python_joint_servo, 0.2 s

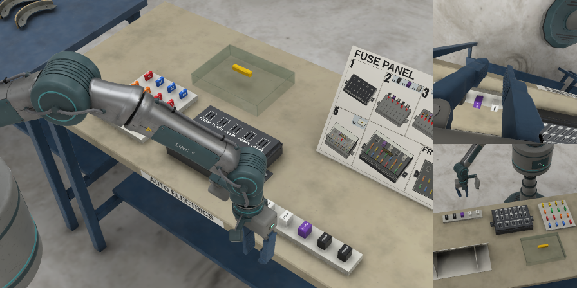R joints 70 63 64 0 54 -59, 276 -661 80, -1 1 -100, 19 98 1, 32. Torso joints 305. Base. Camera -432 -1091 1221, 59 41 -70, 50 -86 -8
arm.servo_j([1.214, 1.095, 1.113, -0.004, 0.939, -1.022])
arm.gripper.move(0.032)
torso.move(0.305)
base.move(0.000, 0.000, 0.000)

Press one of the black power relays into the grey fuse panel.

arm.servo_j([1.213, 1.102, 1.100, -0.004, 0.947, -1.021])
base.move(0.017, -0.015, 0.000)
